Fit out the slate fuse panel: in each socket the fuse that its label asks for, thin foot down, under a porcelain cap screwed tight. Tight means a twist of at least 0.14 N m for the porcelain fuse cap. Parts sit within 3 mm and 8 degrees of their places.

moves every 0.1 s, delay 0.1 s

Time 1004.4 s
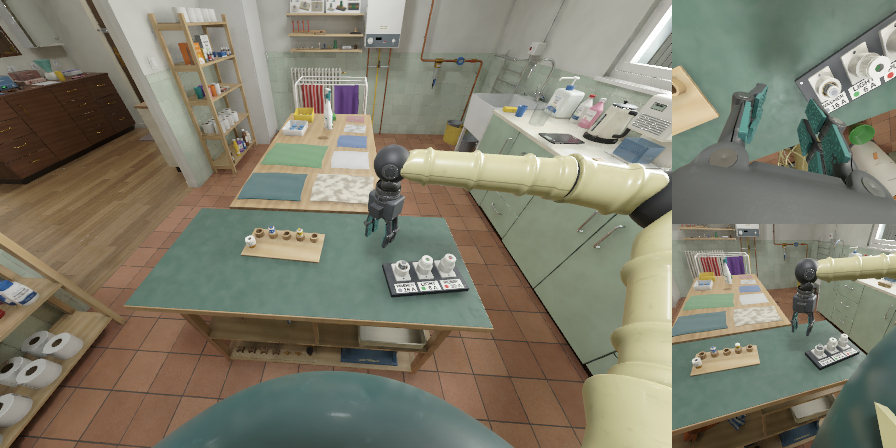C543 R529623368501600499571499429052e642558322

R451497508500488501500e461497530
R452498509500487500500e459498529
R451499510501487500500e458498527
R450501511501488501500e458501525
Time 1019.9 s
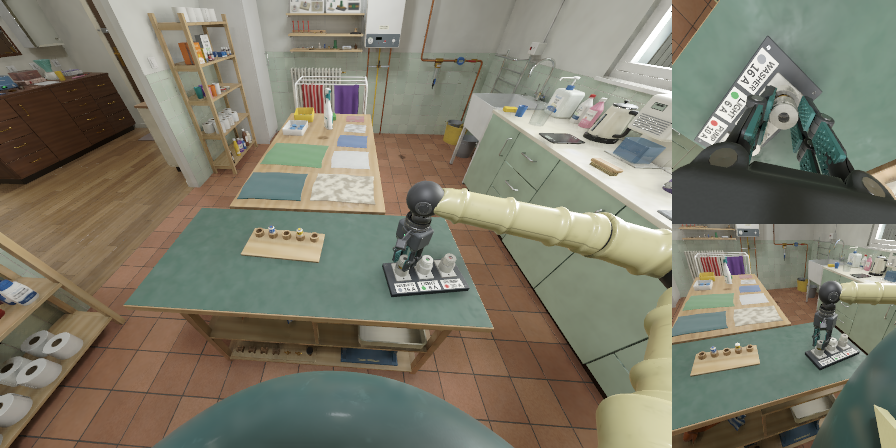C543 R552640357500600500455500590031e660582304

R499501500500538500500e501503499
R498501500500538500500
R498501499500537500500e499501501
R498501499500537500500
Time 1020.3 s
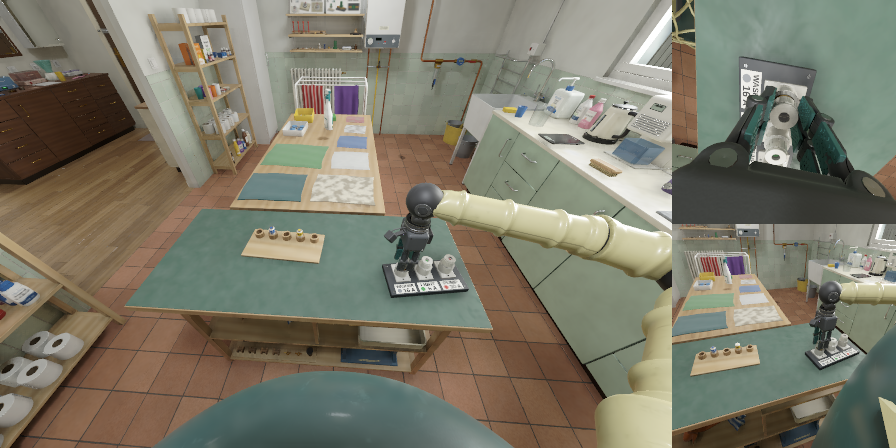C543 R552641357500600500511500599031e660583304

R498501499500537500500e500504500
R498501499500537500500
R498501499500538500500e500503500
R499501499500537500500
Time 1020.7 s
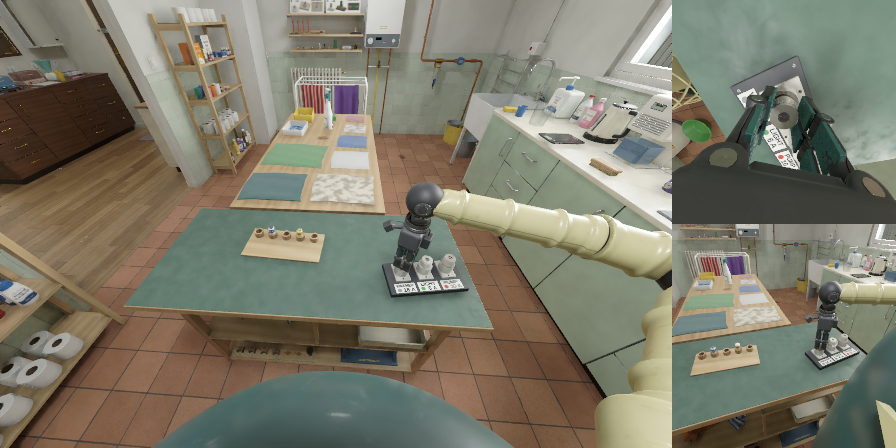C543 R552641357500600500563500578031e660584304

R499501499500537500500e500501500
R499502499500537500500
R499501499500538500500e500502500
R499501499500537500500
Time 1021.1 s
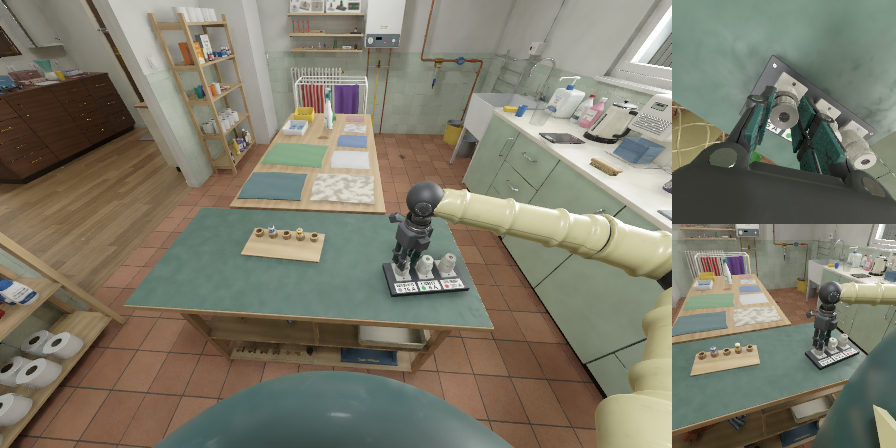C543 R552640357500600500595500531031e660583304

R499502499500537500500e501503499
R499502499500538500500
R499502499500537500500e500503500
R498502500500537500500
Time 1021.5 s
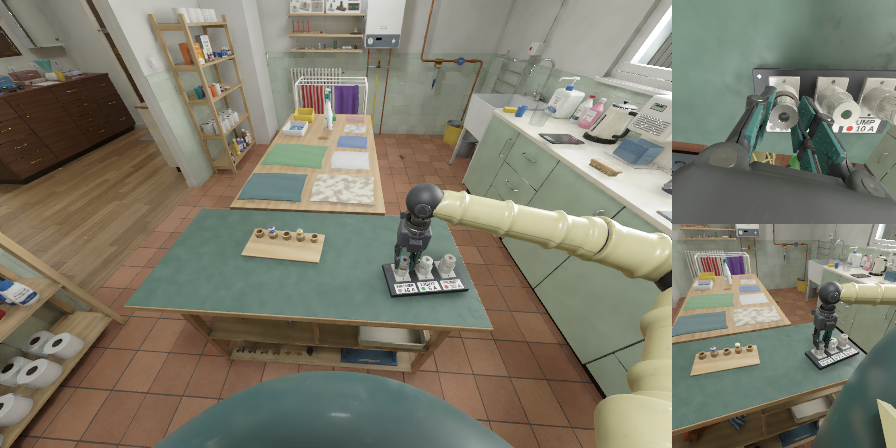C543 R552641357500600500597500474031e660585304

R499502500500537500500e499502501
R499502500500537500500
R499501500500537500500e500502500
R499501500500537500500
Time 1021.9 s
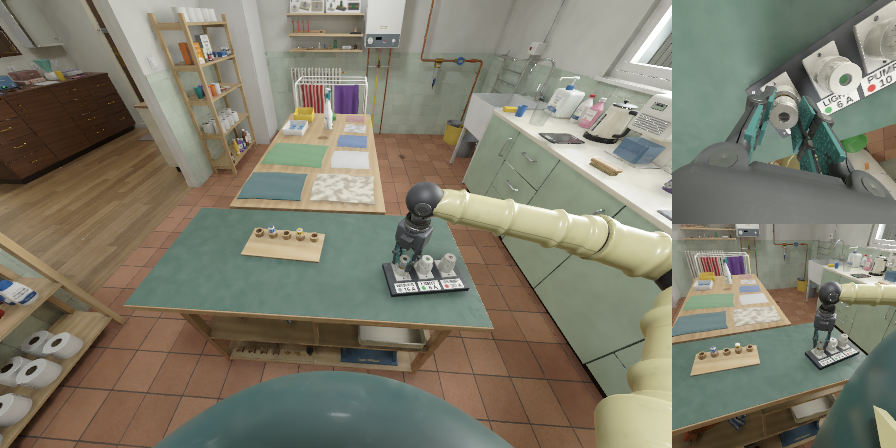C543 R552640357500600500567500426031e660584304

R499501500500538500500e500504500
R499501500500538500500
R499501500500537500500e500503500
R499501500500534500500
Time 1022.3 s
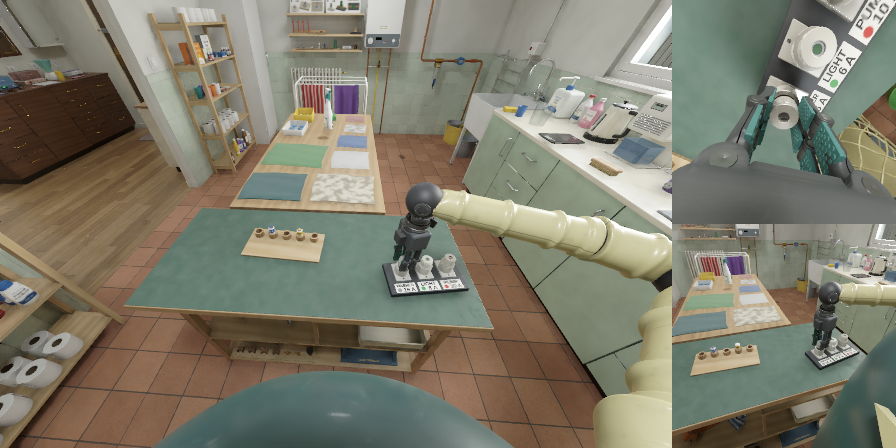C543 R552641357500600500516500401031e660585304

R499501500500521500500
hold
R499501500500501500500
hold
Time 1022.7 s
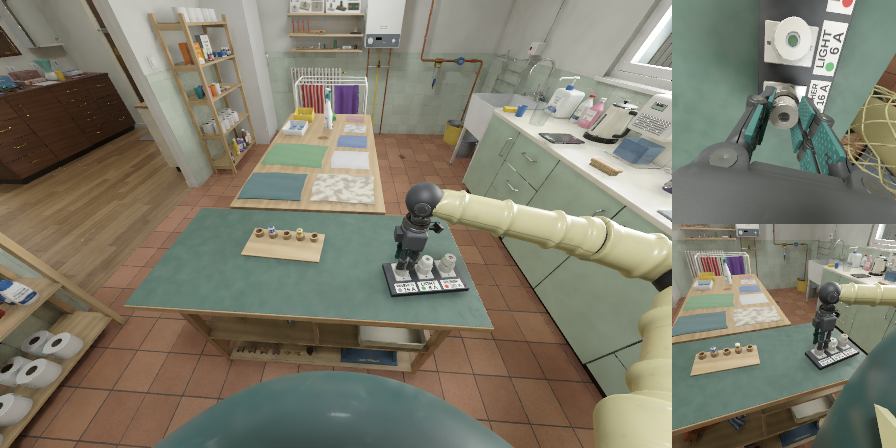C543 R552641357500600500490500401031e660585304

R499501500500500500515
R499501500500500500513
hold
hold
R499500500500496500500
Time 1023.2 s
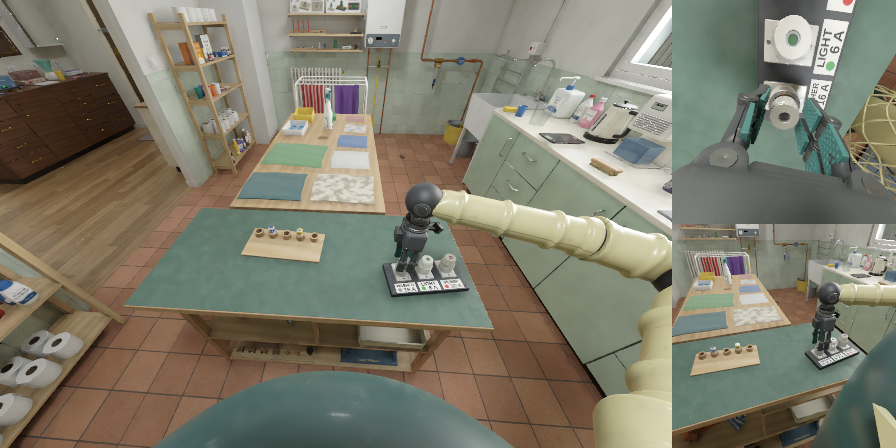C543 R552641357500600500490500401044e660585304

R499500500500479500500e500502500
R500500500500461500500
R500500499500453500500e501498499
R500499499500452500500e501500499
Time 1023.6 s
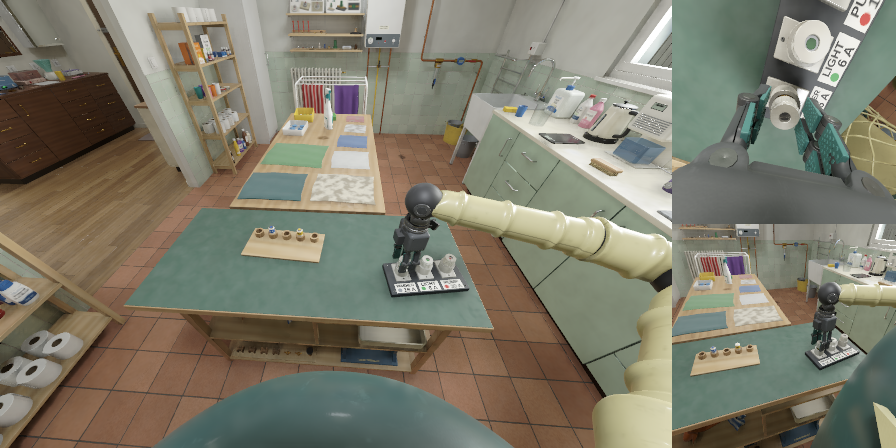C543 R552641357500600500521500402044e660585304

R500500500500452500500
R500499501500452500500e500498500
R499498500500452500500e500501500
R499499500500452500500
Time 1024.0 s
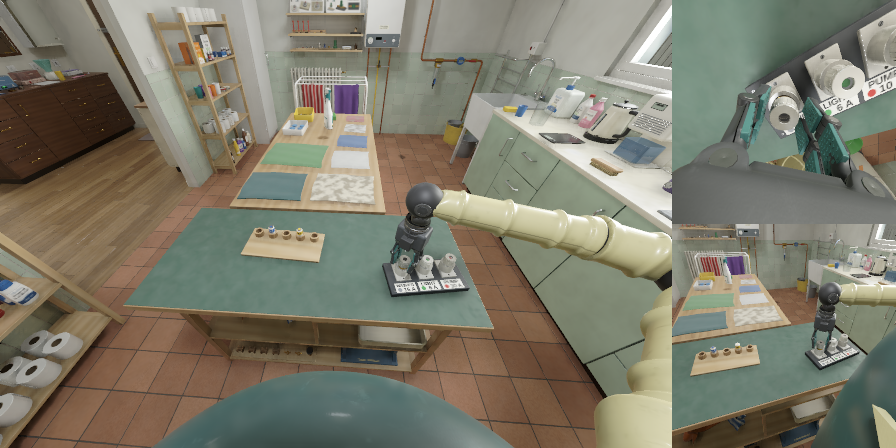C543 R552641357500600500581500442044e660584304

R500500500500452500500e501499499
R499499500500452500500
R499499499500452500500e499498501
R499500500500452500500e499501501
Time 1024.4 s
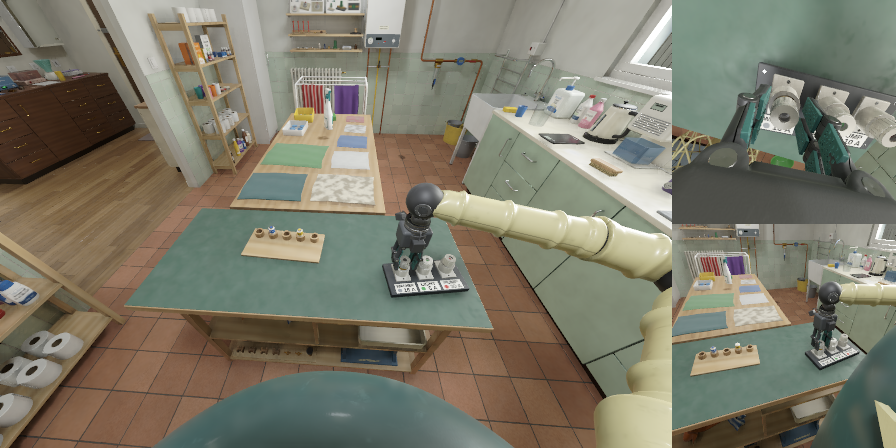C543 R552641357500600500599500512044e660584304

R499500500500453500500
R500499499500452500500e501499499
R499500499500452500500
R499501500500452500500e499500501
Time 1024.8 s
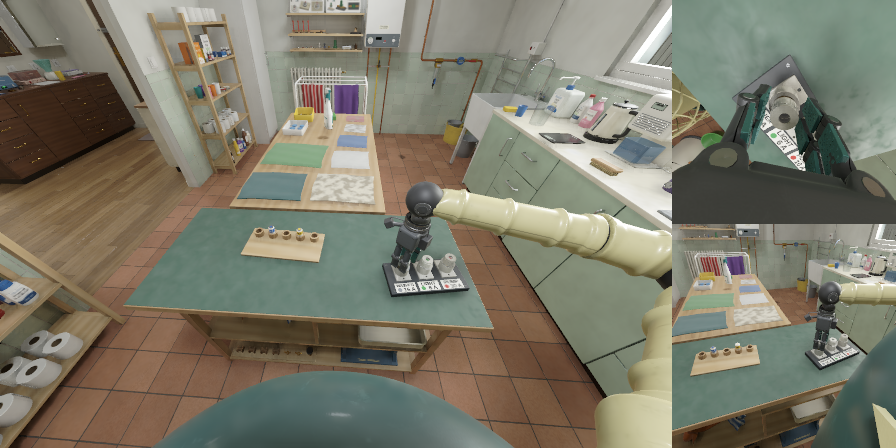C543 R552641356500600500565500576044e660584304

R500500500500453500500
R500500499500452500500e501501499
R500499499501452500500
R500499500500452500500e500499500
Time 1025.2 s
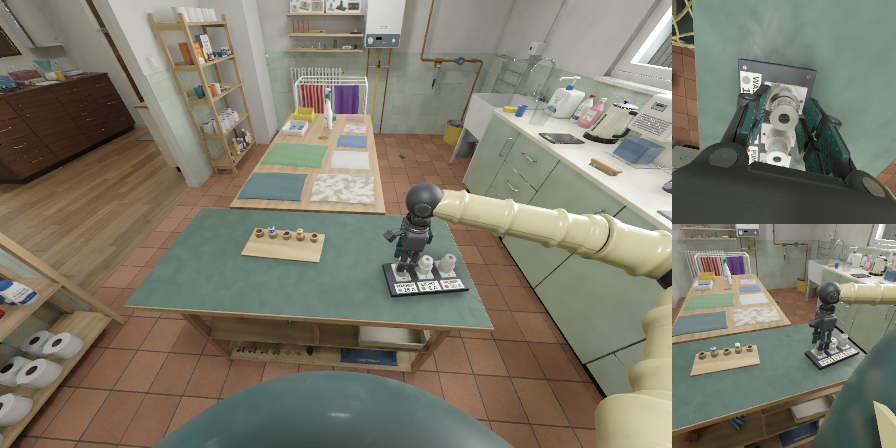C543 R552641356500600500497500600044e660583304

R500499501500452500500
R500500501500452500500e500499500
R500499500500452500500e500500500
R499499500500452500500e499501501
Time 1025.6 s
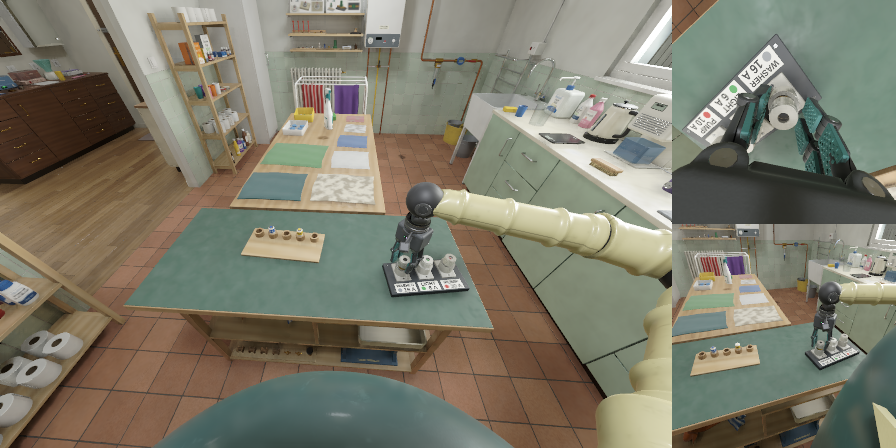C543 R552641357500600500430500572044e660582304

R499499500500452500500
R499500500500452500500e500500500
R500499500500452500500
R500500500500453500500e500499500
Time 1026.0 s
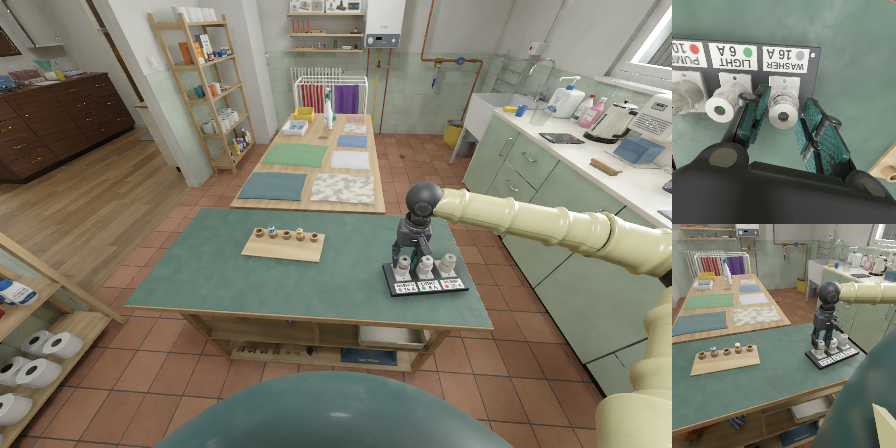C543 R552641357500600500400500506044e660583304

R500500500500452500500
R499499500500455500500e499500501
R499498500500472500500
R499500499
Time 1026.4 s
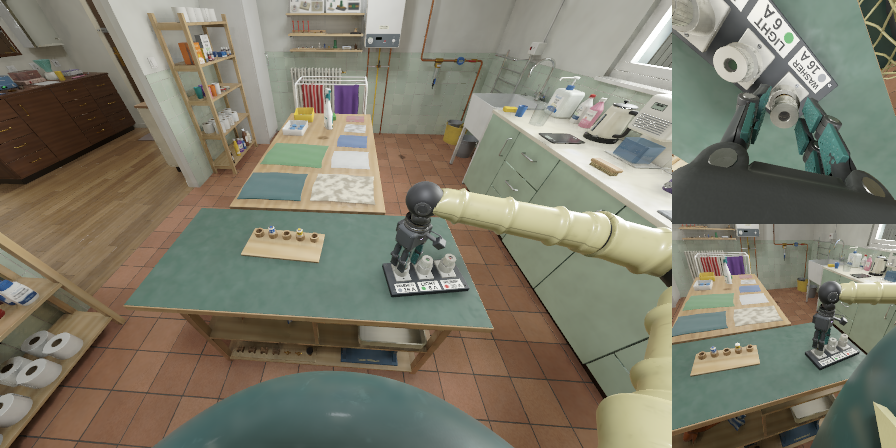C543 R552640357500600500421500439044e660581304

hold
hold
R500500500500500500483
hold
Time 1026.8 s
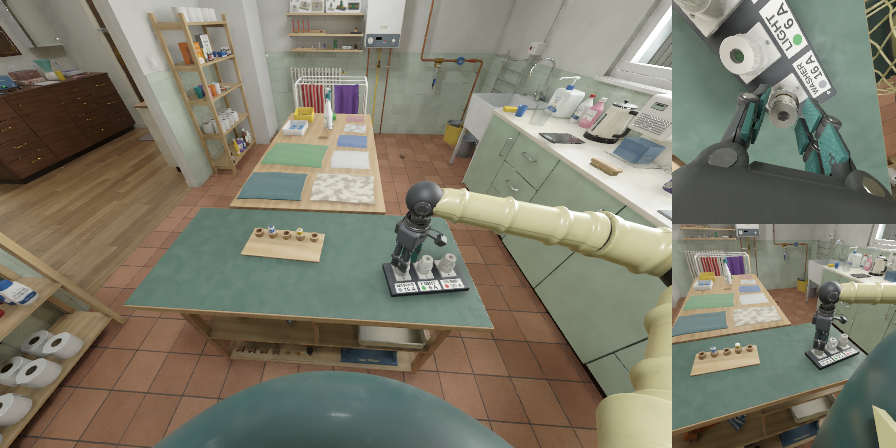C543 R552640357500600500426500433044e660581304

hold
hold
hold
R499500500500500500495
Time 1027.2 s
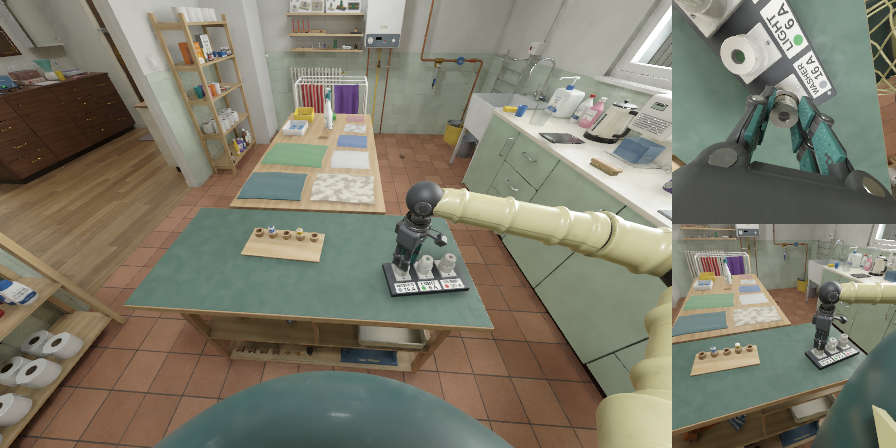C543 R552640357500600500426500433031e660581304

hold
hold
R499500499500516500500
R499500499500533500500e501502499
R499500499500538500500
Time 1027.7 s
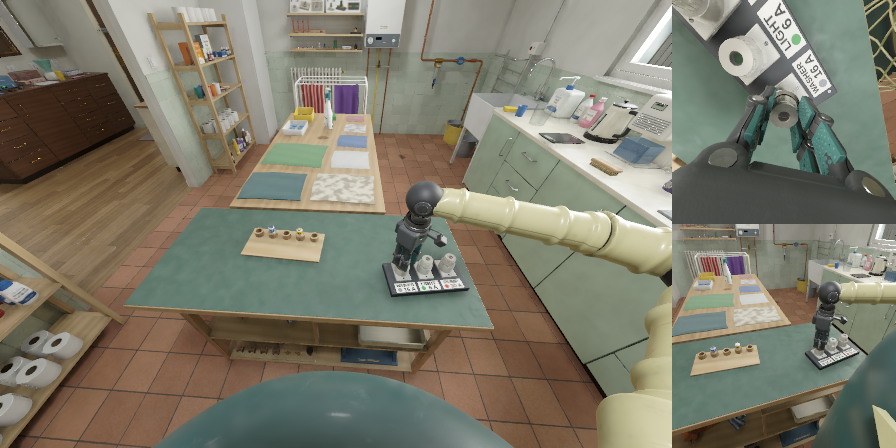C543 R552640357500600500420500440031e660581304

R499500499500538500500e500501500
R499500499500538500500
R499500499500539500500e501504499
R499500499500538500500
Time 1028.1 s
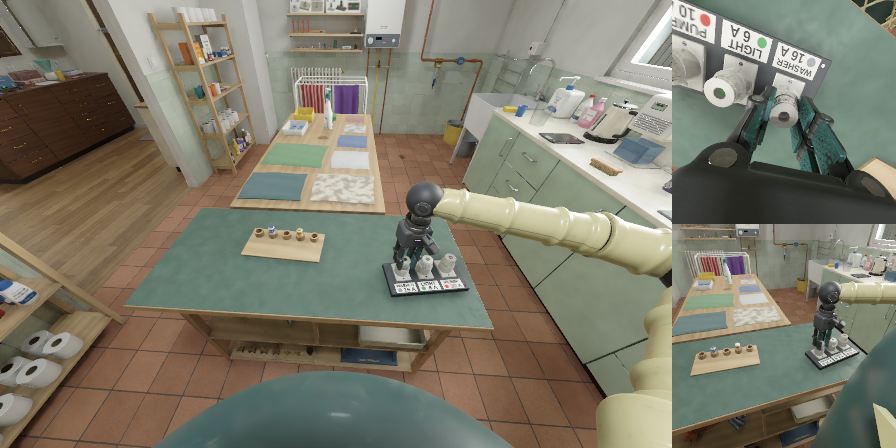C543 R552640357500600500400500494031e660581304

R499500499500538500500
R499500499500538500500e500501500
R499500499500538500500
R499500499500538500500e501504499
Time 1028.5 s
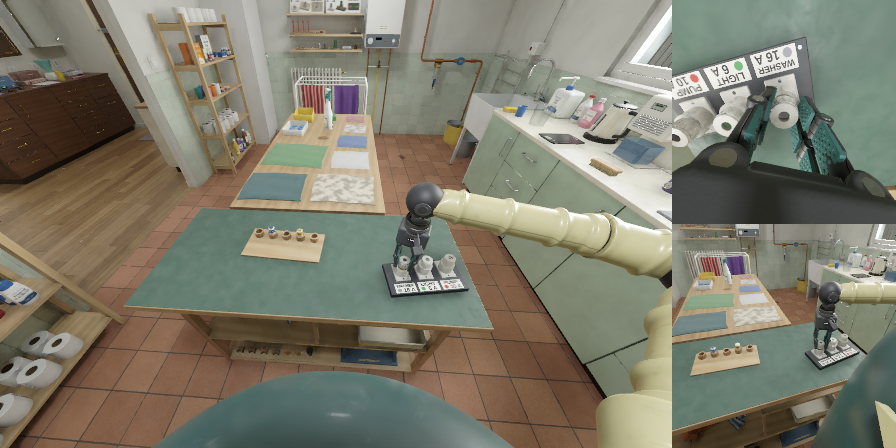C543 R552640357500600500413500550031e660582304

R499500499500538500500
R499500499500538500500e500501500
R499500499500539500500
R499500499500539500500e500501500
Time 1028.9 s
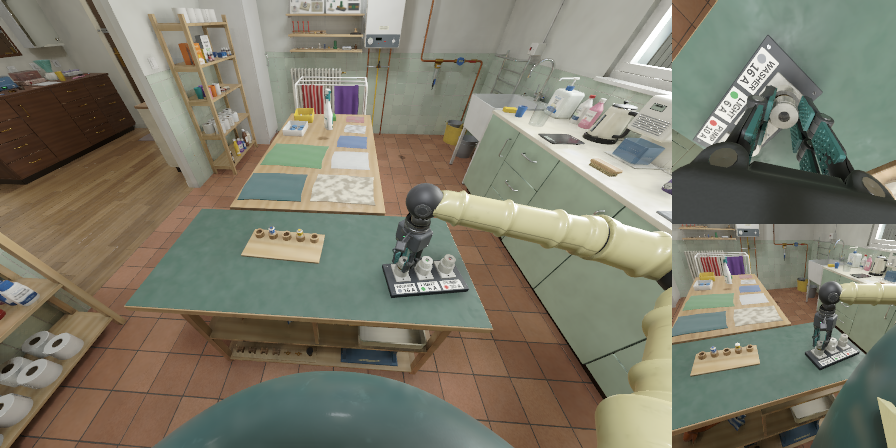C543 R552641357500600500455500589031e660583304

R499501499500538500500
R499501499500538500500e500502500
R499501500500538500500
R499500500500538500500e500503500
